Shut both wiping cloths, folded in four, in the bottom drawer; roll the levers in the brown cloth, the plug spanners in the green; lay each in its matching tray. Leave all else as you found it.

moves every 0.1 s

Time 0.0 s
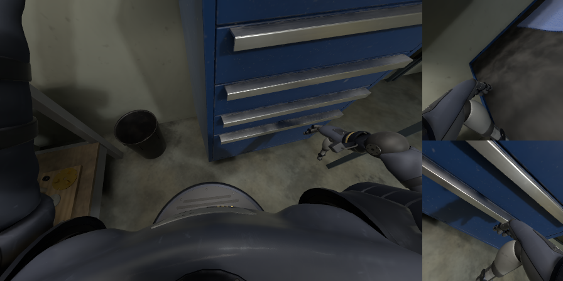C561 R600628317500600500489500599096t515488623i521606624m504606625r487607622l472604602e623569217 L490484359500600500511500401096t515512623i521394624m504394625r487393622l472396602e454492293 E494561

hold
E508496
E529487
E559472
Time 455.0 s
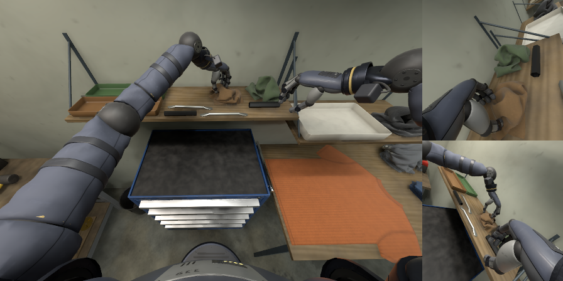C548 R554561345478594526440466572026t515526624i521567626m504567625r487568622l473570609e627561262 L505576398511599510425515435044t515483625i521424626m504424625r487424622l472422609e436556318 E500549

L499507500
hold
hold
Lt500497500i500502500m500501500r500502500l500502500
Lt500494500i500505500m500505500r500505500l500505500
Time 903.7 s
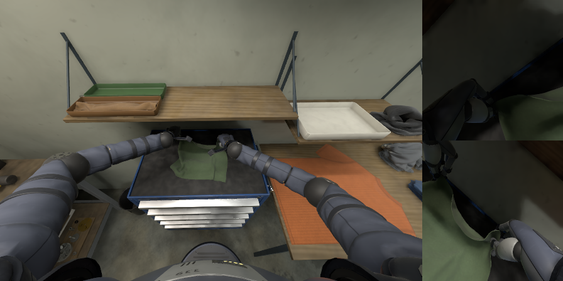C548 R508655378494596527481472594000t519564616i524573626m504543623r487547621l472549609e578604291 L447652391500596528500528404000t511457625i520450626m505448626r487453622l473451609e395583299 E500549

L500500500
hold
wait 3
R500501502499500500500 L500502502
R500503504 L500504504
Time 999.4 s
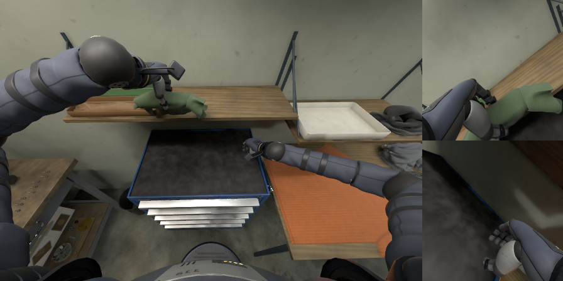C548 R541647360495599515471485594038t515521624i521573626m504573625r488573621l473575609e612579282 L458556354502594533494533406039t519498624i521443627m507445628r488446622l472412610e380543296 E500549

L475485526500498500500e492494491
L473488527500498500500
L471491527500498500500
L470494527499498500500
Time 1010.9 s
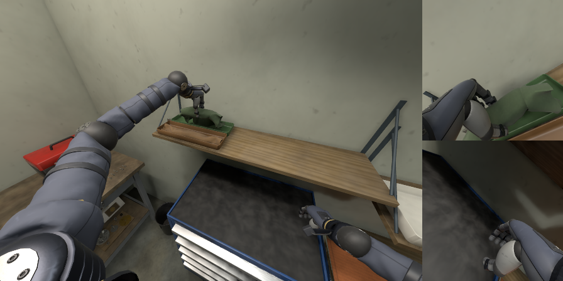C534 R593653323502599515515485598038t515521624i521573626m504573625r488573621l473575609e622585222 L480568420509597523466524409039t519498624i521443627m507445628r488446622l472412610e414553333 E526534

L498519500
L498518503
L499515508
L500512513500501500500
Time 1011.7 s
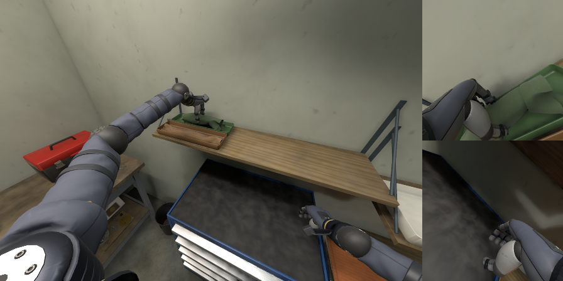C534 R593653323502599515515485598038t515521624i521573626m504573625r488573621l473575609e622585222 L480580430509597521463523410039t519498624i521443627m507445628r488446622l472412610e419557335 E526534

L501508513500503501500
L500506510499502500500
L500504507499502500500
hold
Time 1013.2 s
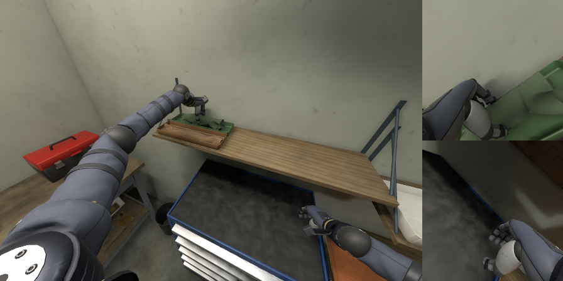C534 R593653323502599515515485598038t515521624i521573626m504573625r488573621l473575609e622585222 L481583434509598520459522411039t519498624i521443627m507445628r488446622l472412610e425558337 E526534

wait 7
L500500499
L500501499499500500500
L499503499498500501500e500496499
L499504498498500501500
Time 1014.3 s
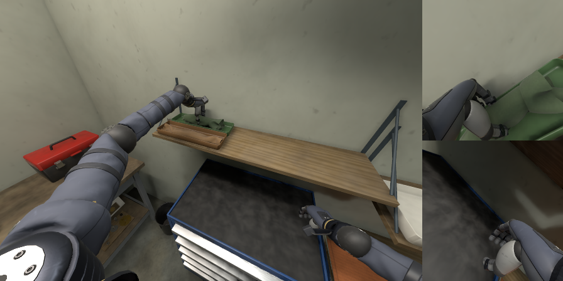C534 R593652323502599515515485598038t515521624i521573626m504573625r488573621l473575609e622584222 L481584434508598518459520411039t519498624i521443627m507445628r488446622l472412610e425557337 E526534

L499504498498500501500
L499505498498501501500
L499504499
L499503499499500501500
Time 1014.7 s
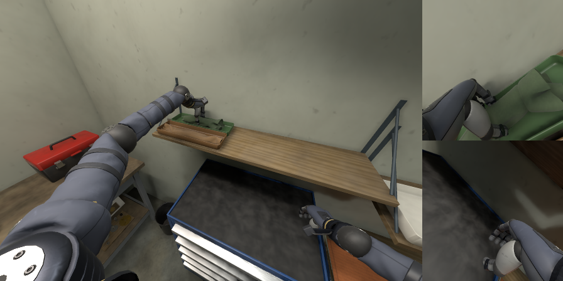C534 R593652323502599515515485598038t515521624i521573626m504573625r488573621l473575609e622585222 L480586434507598516458518411039t519498624i521443627m507445628r488446622l472412610e425557337 E526534

hold
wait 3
L500500500
L500501500
L501502500
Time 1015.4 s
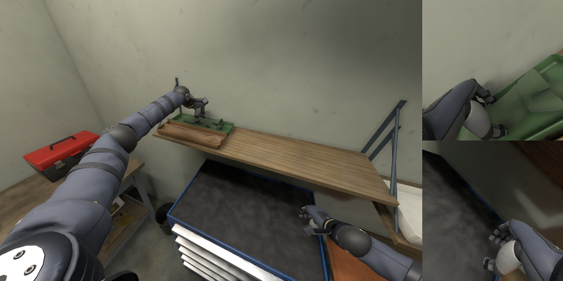C534 R593652323502599515515485598038t515521624i521573626m504573625r488573621l473575609e622585222 L480586434507599516459517411039t519498624i521443627m507445628r488446622l472412610e426557337 E526534

L501502500
L500503500
L500499500
L500499500
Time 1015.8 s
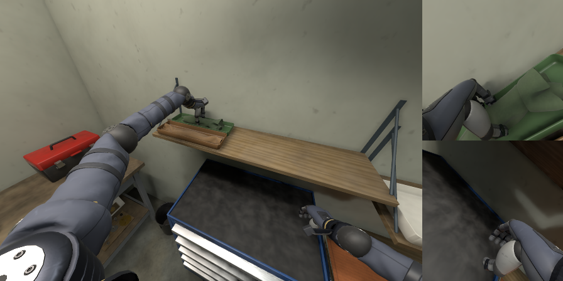C534 R593652323502599515515485598038t515521624i521573626m504573625r488573621l473575609e622585222 L480586434507599515459517411039t519498624i521443627m507445628r488446622l472412610e426557337 E526534

hold
hold
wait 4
Lt495484500i499510497m498498499r500494500l498496499
Lt492513498i499494501m498494500r501494500l496496499
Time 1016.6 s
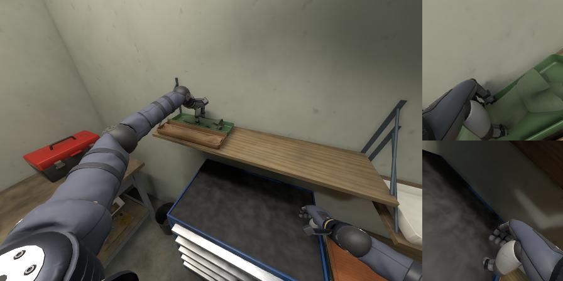C534 R593652323502599515515485598038t515521624i521573626m504573625r488573621l473575609e622585222 L480586434507599516459517411039t518498624i521442628m507444628r488445622l471412610e426557337 E526534

Lt492514498m498494500r501494499
Lt496515497m498494499r500494499
Lt497508498i500494500m499494499r500494499
Lt499498500i500494500m499494499r499493500l500501500
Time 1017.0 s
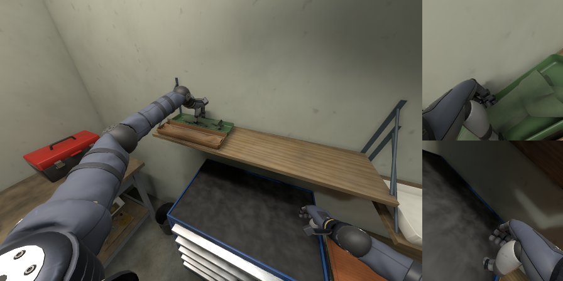C534 R593652323502599515515485598038t515521624i521573626m504573625r488573621l473575609e622585222 L480586434507599516459517411061t510513622i520437628m504437627r488437621l468409609e426557337 E526534

Lt499493502i500494500m500494499r499492500
Lt500493502i500494500m499494499r499492501l501502500
Li500494500m499494499l501504501
L500501500i501494499m499494498l502506501
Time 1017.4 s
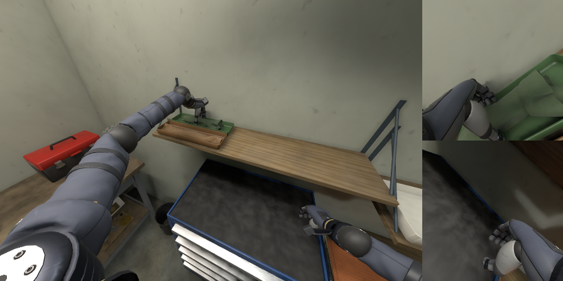C534 R593652323502599515515485598038t515521624i521573626m504573625r488573621l473575609e622585222 L480586434507599516459517411061t510506624i520429628m504431625r487428622l469411609e426557337 E526534

Li501494499m500493499l501506501
Li501494499m501492500l501504500
Li501494499m502492502l501504500
Li500494499m502497503l501504500
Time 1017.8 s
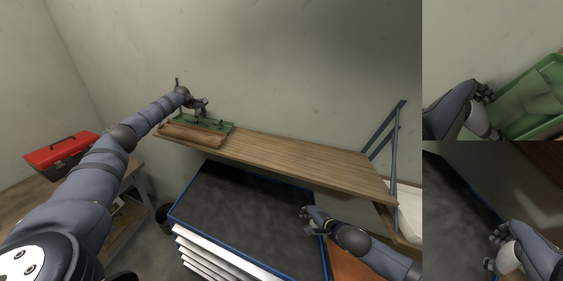C534 R593652323502599515515485598038t515521624i521573626m504573625r488573621l473575609e622585222 L480587433507599516459517411068t510506624i522422627m504423624r487427622l470418610e426557337 E526534

L501500501i500500499m501504502l501504500
Li499506499m499506502l501504500
Li499511498m498508500l501503499
Lt500499500i499508499m499503499l501503499
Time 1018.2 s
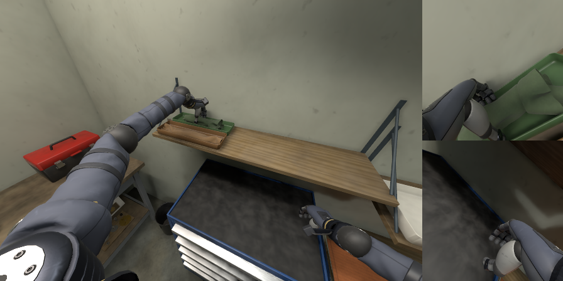C534 R593652323502599515515485598038t515521624i521573626m504573625r488573621l473575609e622585222 L480587434507599516458517411063t510506624i521427625m504428627r487427622l472424610e426557337 E526534

L499500500i500502500m500500499
Lt500499500i500498501m500498499
L500497500
L500491500i500498500
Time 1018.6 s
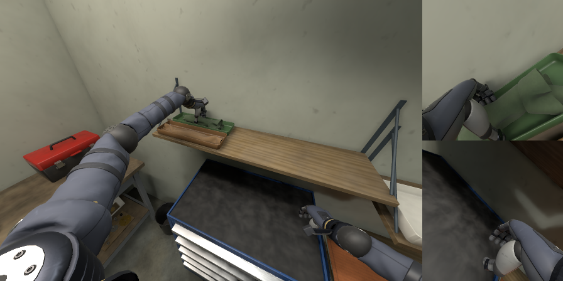C534 R593652323502599515515485598038t515521624i521573626m504573625r488573621l473575609e622585222 L480586434507599516458517411061t510505624i521429626m504428625r487427622l472425609e426557337 E526534

L500484500500500499500
L499478499501500499500
L498474498502500499500
L495472496502500499500
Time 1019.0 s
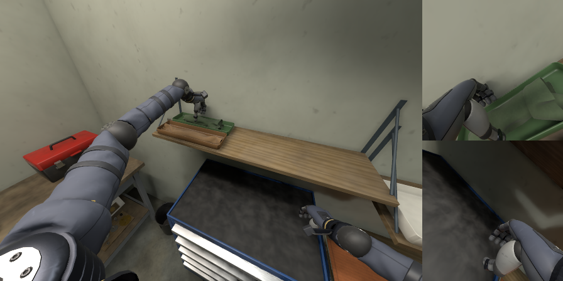C534 R593652323502599515515485598038t515521624i521573626m504573625r488573621l473575609e622585222 L480578434508598517459519411062t510504624i521427625m504428625r487427622l472425609e426554337 E526534

L492473494
L488474492501501499500
L485477490
L481479488
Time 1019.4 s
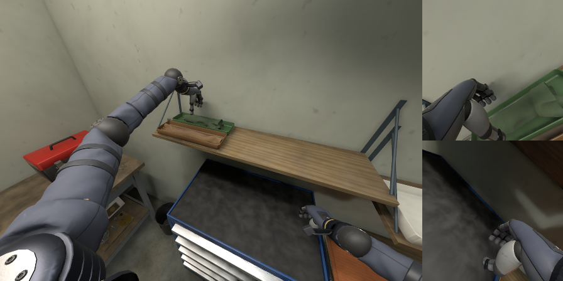C534 R593652323502599515515485598038t515521624i521573626m504573625r488573621l473575609e622585222 L475567430509598519458521412062t510505624i521427625m504428625r487427622l472425609e421551336 E526534

L479481487501500500500
L477483485
L477485483500501500500e475497488
L478487482501502499500e474496488
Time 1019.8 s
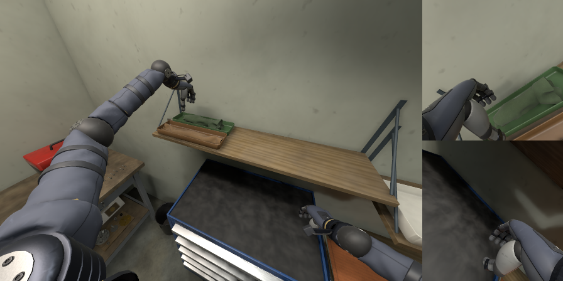C534 R593652323502599515515485598038t515521624i521573626m504573625r488573621l473575609e622585222 L467560425509598520458522412062t510505624i521427625m504428625r487427622l472425609e411549332 E526534

L479490482
L479490481501502499500
L480492481
L481494481500502500500
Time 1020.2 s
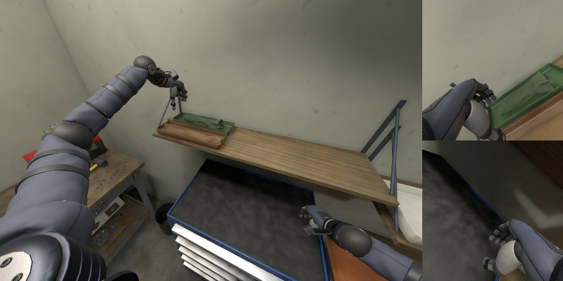C534 R593652323502599515515485598038t515521624i521573626m504573625r488573621l473575609e622584222 L457555416511597521456524413062t510505624i521427625m504428625r487427622l472425609e400549326 E526534

L484496483500502500500
L488497487500502500500
L493499492
L497500497
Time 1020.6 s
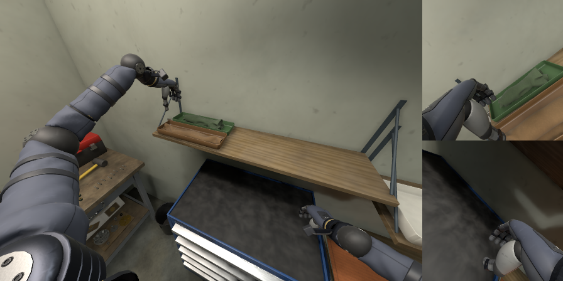C534 R593652323502599515515485598038t515521624i521573626m504573625r488573621l473575609e622584222 L451554411512597522454525415062t510505624i521427625m504428625r487427622l472425609e394550322 E526534

hold
hold
hold
hold
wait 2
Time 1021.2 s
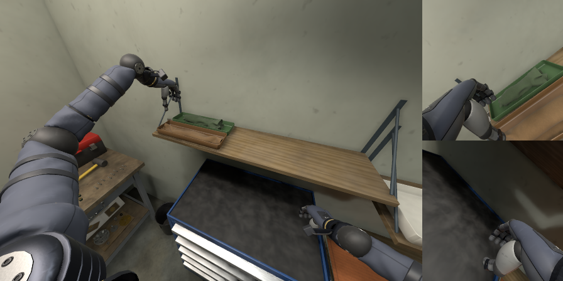C534 R593652323502599515515485598038t515521624i521573626m504573625r488573621l473575609e622584222 L451554410512597521454524415062t510505624i521427625m504428625r487427622l472425609e394550322 E526534

R498498497t500491500i500509500m500509500r500509500l500509500 L503499493500501500500t505496500i500479500m500479500r501481500l501482499
R496496493t500483500i500517500m500517500r500515501l500517499 L507498486t505498500i500477500m500478500l500480498
R494494489499500500500t500479500i500521499m500519500r500517501l499519497 L509497478500501500500m500482500r500484500l501485497
R493493487i500514500m500514500r500515500 L512497472499502501500m500492499r500491499
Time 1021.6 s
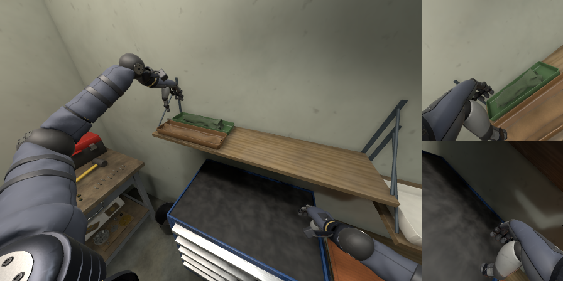C534 R591651320502599515515485598069t515505624i521589626m504589625r488588622l472592608e623584220 L454553405512597521453524415080t514502624i521406626m504407626r488409622l472407607e392550320 E526534

R492491485499500500500l500505498 L514497468498503501500m500497500
R491491483 L516497467498503501500
R489490483499500500500 L517497466498503501500
R489490484498500500500 L516497465
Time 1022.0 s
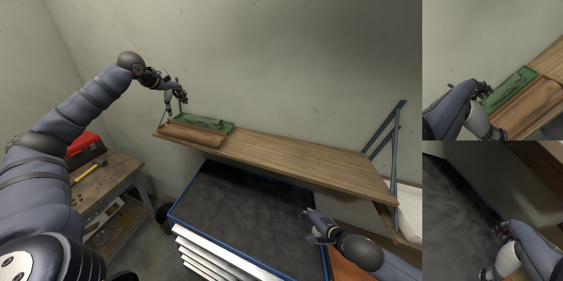C534 R587647314502599514515486598083t515498624i521596626m504596625r488596622l472597606e624582216 L460552391511598519449522417083t515503624i521405625m504404625r488404622l473405607e389550317 E526534

R490490484 L515496465499503501500
R491490483499500501500 L514497465498503501500
R490490483499500501500 L516497464498503501500e497496497
R490490484498500500500 L517497464498503501500e499493498
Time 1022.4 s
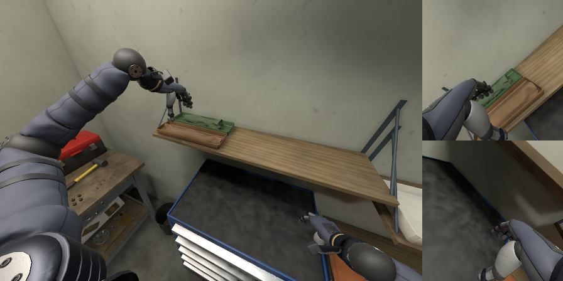C534 R583643306502599512515488598083t515498624i521596626m504596625r488596622l472597606e625581212 L467551376510598517446520418083t515503624i521404625m504404625r488404622l473405607e387550316 E526534

R490491485 L517497464498503501500
R492493486 L517497466498503501500
R494494489499500500500 L516496469498503501500
R495496492 L513497472
